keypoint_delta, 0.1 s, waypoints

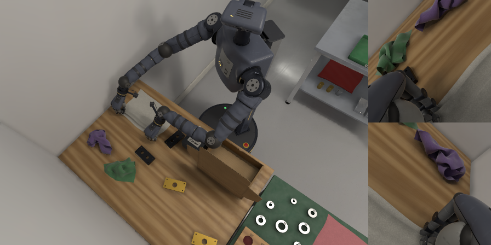R -461 1370 766, 0 100 0, -62 0 -78, 0, tips 14 39 125, 21 51 126, 3 50 126, -12 47 122, -28 49 109. L -261 1370 599, 0 100 0, 81 0 59, 0, tips 15 -38 125, 22 -52 126, 4 -50 126, -13 -47 122, -28 -49 109. Base. Camera 1386, -4 89 44, 100 5 0

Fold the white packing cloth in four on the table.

R499498501502500502502500502t504529487i499484493m501493496r500501500l500501500 L501500500502500500502500500t502472488i498516493m501508496r500499500l500499500 B500500500
